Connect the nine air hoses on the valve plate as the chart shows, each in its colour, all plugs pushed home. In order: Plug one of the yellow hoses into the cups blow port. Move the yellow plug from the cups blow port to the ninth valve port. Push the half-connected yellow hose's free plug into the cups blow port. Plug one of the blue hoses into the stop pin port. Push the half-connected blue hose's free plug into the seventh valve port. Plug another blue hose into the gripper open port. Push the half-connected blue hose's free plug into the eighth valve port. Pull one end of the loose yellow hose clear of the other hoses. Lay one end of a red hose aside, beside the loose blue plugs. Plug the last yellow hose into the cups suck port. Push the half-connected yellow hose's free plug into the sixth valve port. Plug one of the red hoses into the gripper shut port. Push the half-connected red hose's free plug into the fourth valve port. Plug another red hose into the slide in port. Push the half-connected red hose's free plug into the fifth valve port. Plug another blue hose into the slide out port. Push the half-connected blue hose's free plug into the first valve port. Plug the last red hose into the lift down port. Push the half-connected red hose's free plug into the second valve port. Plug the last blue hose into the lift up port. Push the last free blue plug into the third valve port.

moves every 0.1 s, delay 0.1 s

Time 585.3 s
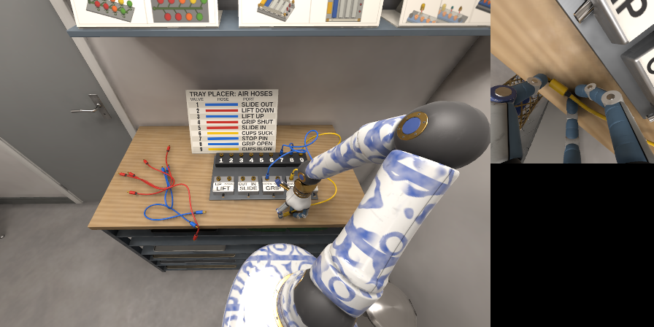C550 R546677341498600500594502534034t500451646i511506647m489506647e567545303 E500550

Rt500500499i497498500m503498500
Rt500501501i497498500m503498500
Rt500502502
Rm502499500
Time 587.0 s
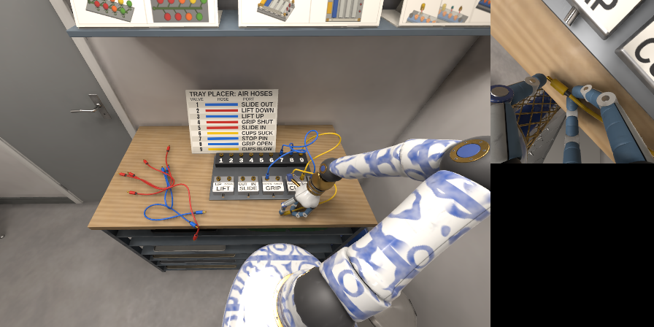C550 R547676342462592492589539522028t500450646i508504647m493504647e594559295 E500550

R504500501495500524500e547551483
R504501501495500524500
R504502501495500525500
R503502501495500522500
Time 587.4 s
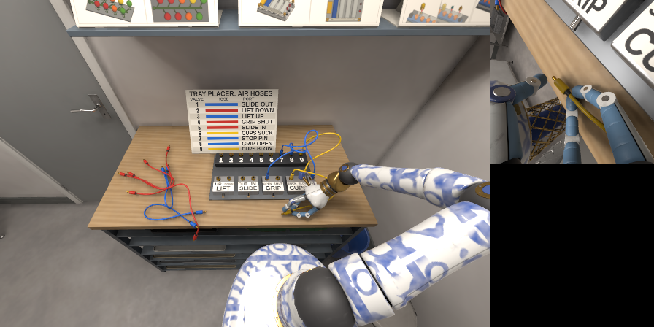C550 R548676342432572486570569518028t500451646i508504647m493504647e610580289 E500550

R502502500497500513500
R500501500499500505500
hold
hold
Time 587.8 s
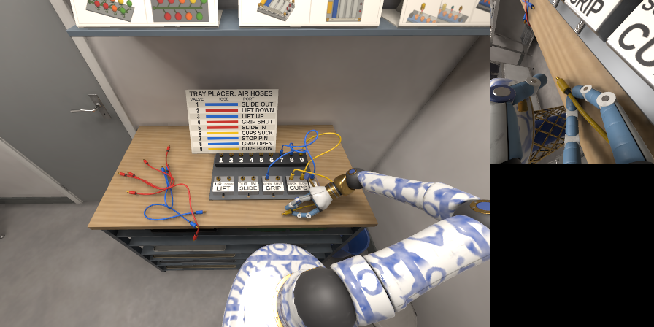C550 R548676342424563484561578516028t500451646i508504647m493504647e614588288 E500550

Rt500511501
Rt500507502
Rt500507502
Rt500508501
Rt500510500
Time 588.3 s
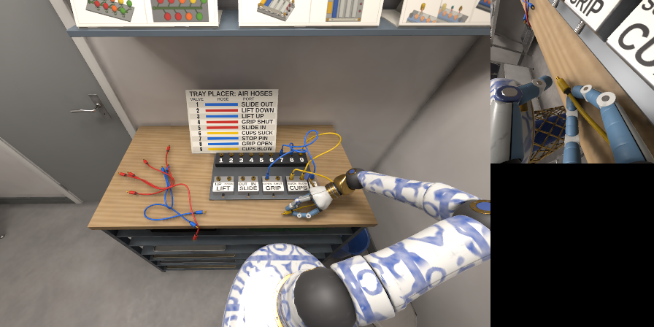C550 R548676342424563484561578516023t500459648i508504647m493504647e614588288 E500550

Rt500510500
Rt500510500
Rt500510499
Rt500511499
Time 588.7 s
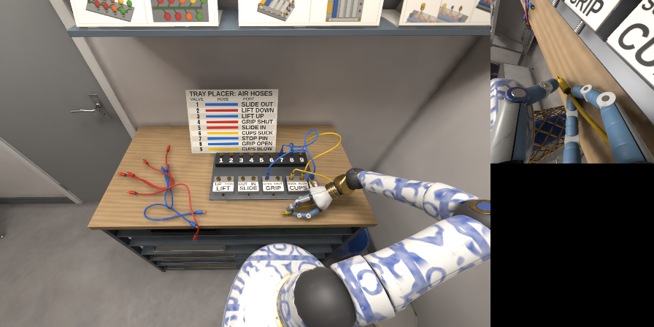C550 R548676342424563484561578516014t500471648i508504647m493504647e614588288 E500550

hold
Rt500505499
Rt500503499
Rt500509498i498500499m501500499
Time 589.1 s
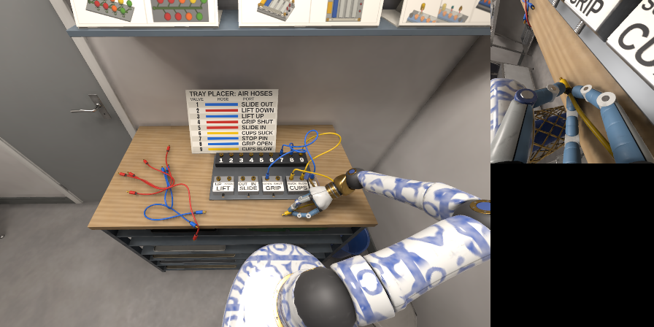C550 R548676342424563484561578516009t500480647i508504647m493504647e614588288 E500550

Rt500505501m502500499
Rt500505501i497500499
Rt500505501m503498498
Rt500505501i497498499
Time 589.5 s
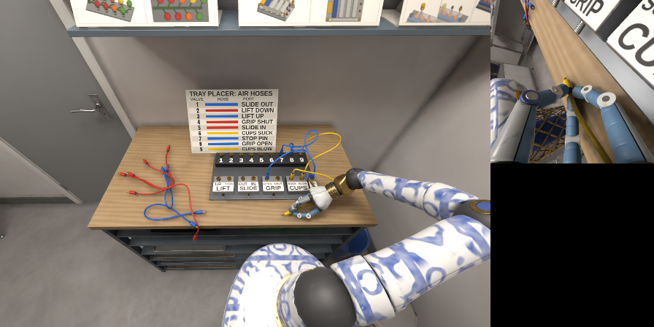C550 R548676342424563484561578516005t500486648i507505647m493505647e614588288 E500550

Rt500507500m503496498
Rt500510497i497495498m504495498
Rt500512494i498493497m504493497
hold
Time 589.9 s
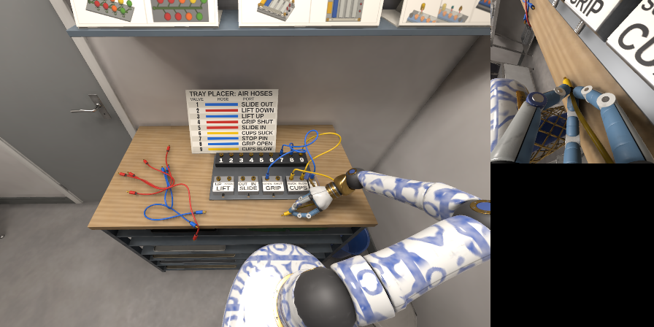C550 R548676342424563484561578516004t500488649i507506648m493506647e614588288 E500550

hold
hold
hold
hold
R498482502502501490500
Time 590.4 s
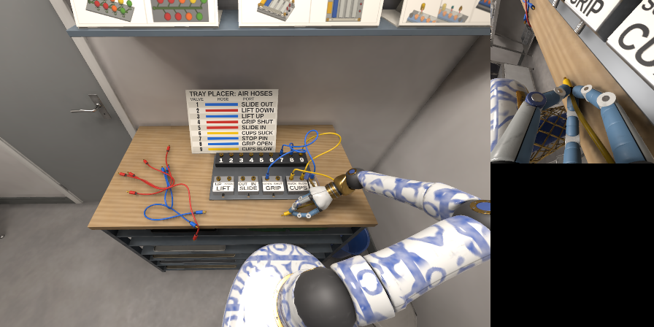C550 R548676342424563484561578516004t500488649i508505647m493505647e614588288 E500550

R495465503503502480500e474438495
R489457502504503476500
R486458503503504477500t500501497i498500499m500498499
R483459506503505478500t500499498i497500499
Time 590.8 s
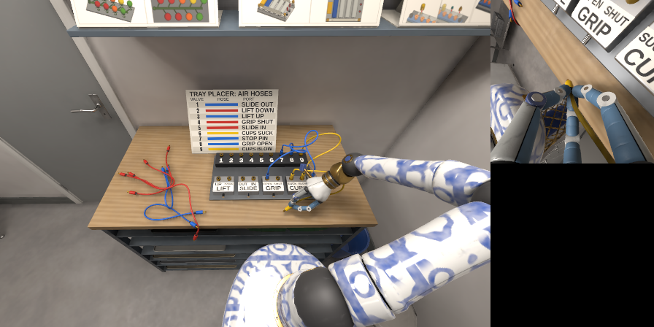C550 R545661344447584491583554516004t500488649i508504647m493505647e598560286 E500550

R480461510503507479500i495500498m500497499e440444494
R478462513502509480500t500504496i495499498m501496499e439454495
R478464516501510482500t500508495i495498498m503495499
R477464519500512484500t500511495m504495499
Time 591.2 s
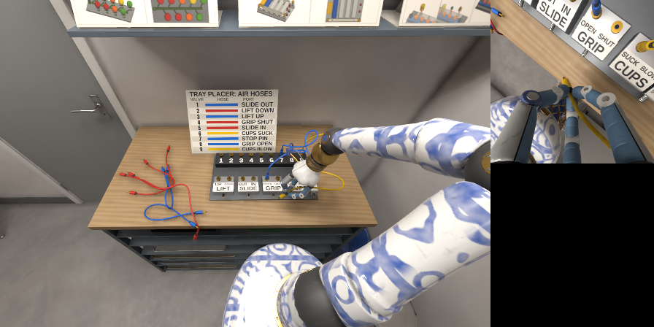C550 R538645349473596498596527506004t500487646i506505647m491505647e572540284 E500550

R478465521499513486500
R478467524499514487500
R479470527499515488500
R480475531498517489500
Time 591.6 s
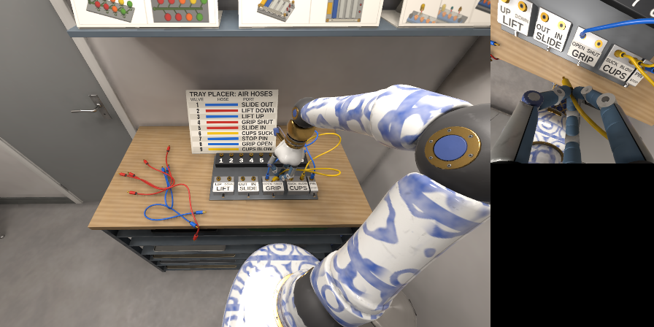C550 R529631359493600500599507485004t500489646i507506647m491505648e556535287 E500550

R482480534498518490500e494513535
R483485538498519490500e494518542
R484487539498520491500
R486490533498517492500
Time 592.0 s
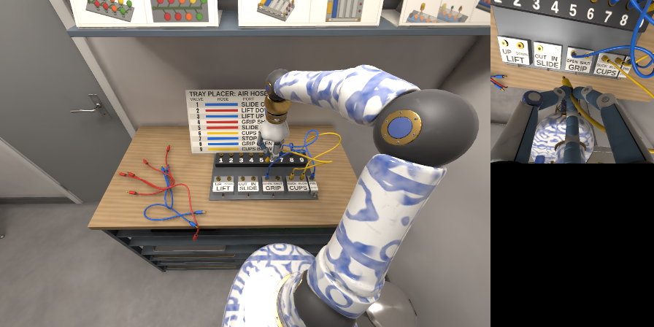C550 R522623374506600496591493459004t500489646i506506647m491505648e552541304 E500550

R492494523499511494500
R497497511500506497500
R499498503
hold
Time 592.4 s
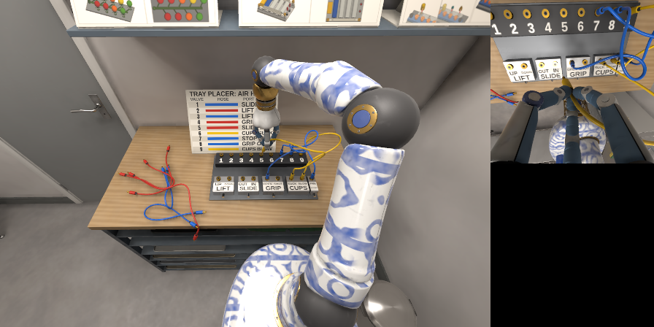C550 R520621379511599494585487449004t500489646i506506647m491505648e549545311 E500550

R500500500
hold
hold
R502506518499501496500
R504513536498501493500
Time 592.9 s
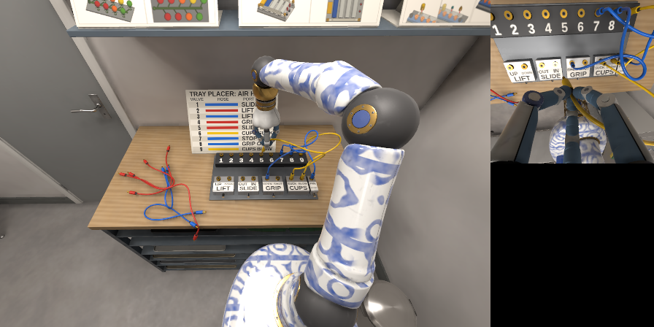C550 R521621382513599494585486449004t500489646i506506647m491505648e548547314 E500550

R504520545496502492500
R506523541497502492500e482543542
R510526536498502492500e483543536
R513529532498501492500e483542530
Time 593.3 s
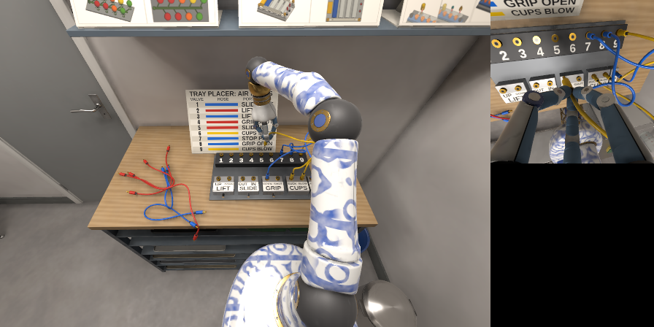C550 R524631399523597488581474447004t500489646i506506647m491505648e541565331 E500550

R515532528498501493500
R516534524499501493500
R513529518500501495500
R509521513500500497500
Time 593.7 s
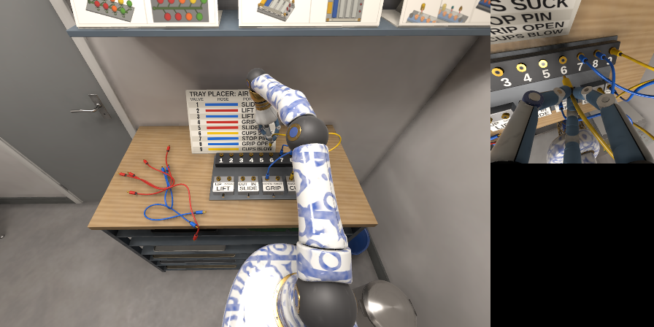C550 R530644409531594484577466447004t500489646i506506647m491505648e535581340 E500550

R504511507500500498500
R501504502
hold
hold
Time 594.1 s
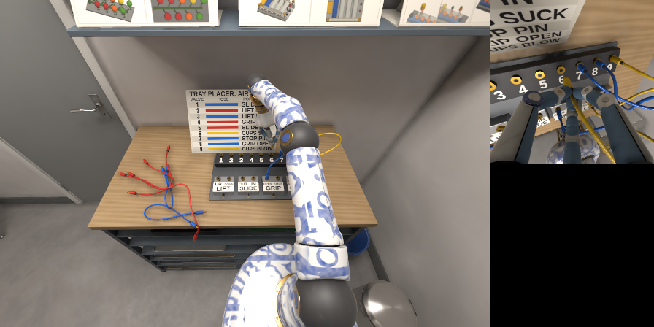C550 R531647411532593484577464447004t500490646i506506647m491505649e534585341 E500550

hold
hold
hold
R500510501
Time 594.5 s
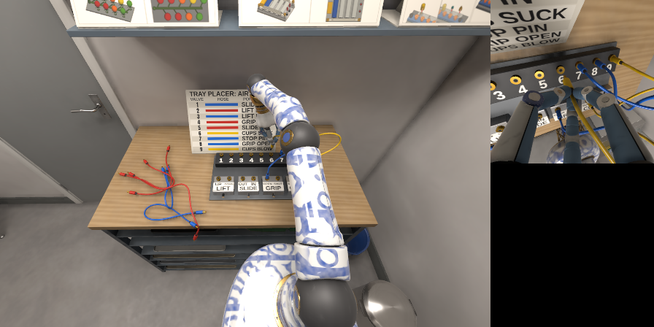C550 R531646411532593484577464447004t500490646i506506647m491505649e534584341 E500550

R499519502
R499515501
R500505500
hold
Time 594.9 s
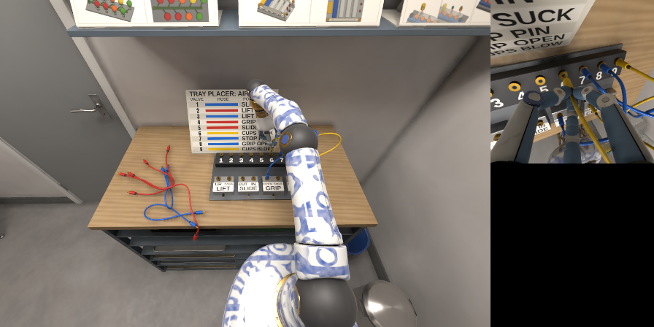C550 R531652411533593484577464447004t500490646i506506647m491505649e534587342 E500550

R500500500
hold
hold
hold
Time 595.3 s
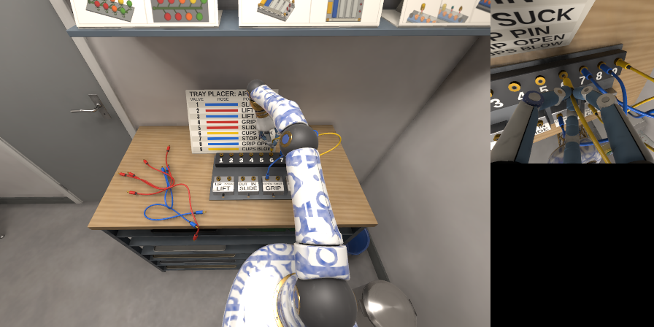C550 R531652411532593484577464447004t500490646i506506647m491505649e534587342 E500550

hold
R499501500
R498503499
R499505498
